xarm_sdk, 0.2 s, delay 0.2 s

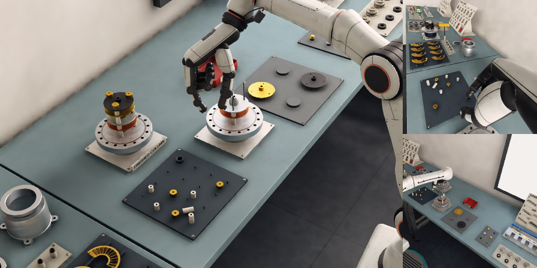R 612 -19 171, -28 32 -91, 76 65 -1, 12, tips 21 43 176, 22 90 178, 9 62 105, -14 57 94, -30 55 84. Base. Camera 3 968 1079, 41 -63 -66, -86 -51 -5
arm.set_servo_cartesian([611.5, -19.4, 170.6, -179.6, -24.9, 130.2])
arm.set_gripper_position(74)
arm.move_thumb(21.3, 43.0, 176.5)
arm.move_index(22.0, 90.4, 177.7)
arm.move_middle(9.1, 61.9, 105.0)
arm.move_ring(-13.8, 57.1, 93.9)
arm.move_little(-30.3, 55.3, 84.5)
base.move(0.0, 0.0, 0.0)

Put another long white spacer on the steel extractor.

arm.set_servo_cartesian([587.5, 67.4, 138.1, -179.9, -24.9, 130.1])
arm.set_gripper_position(78)
arm.move_thumb(21.5, 43.5, 176.6)
arm.move_index(21.8, 90.4, 177.7)
arm.move_middle(9.0, 61.9, 105.2)
arm.move_little(-29.5, 55.2, 84.1)
base.move(0.1, 0.0, 0.0)
